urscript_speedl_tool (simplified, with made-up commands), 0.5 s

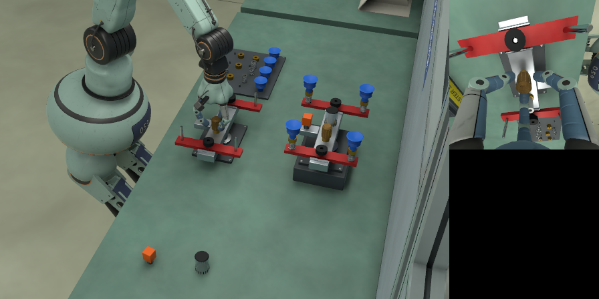R -34 1125 1384, 0 100 0, -53 0 85, 36, tips 0 -26 147, 22 13 147, -22 13 146. Base. Camera 1230, -1 66 75, 100 1 0

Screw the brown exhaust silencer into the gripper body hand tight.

speedl(in_tool([0.000, 0.000, 0.000, 0.02, 0.00, -0.01]), a=5)
rq_move(209)
set_thumb([0.000, 0.010, 0.000])
set_index([-0.011, -0.007, 0.000])
set_middle([0.009, -0.004, 0.000])
set_base([0.000, 0.000, 0.000])
